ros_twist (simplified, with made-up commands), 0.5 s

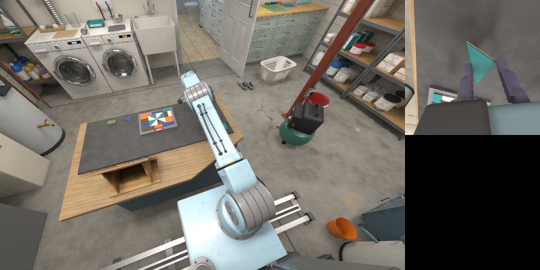R 769 -25 67, 5 -5 -100, -82 -57 -2, 34. Base. Camera 10 161 744, 57 -19 -80, -32 -95 0

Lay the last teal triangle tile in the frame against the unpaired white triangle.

twist: {linear: {x: -0.049, y: 0.117, z: 0.002}, angular: {x: -0.15, y: 0.09, z: -1.50}}
gripper: {position: 0.028}
cmd_vel: {linear: {x: 0.000, y: 0.000}, angular: {z: 0.000}}
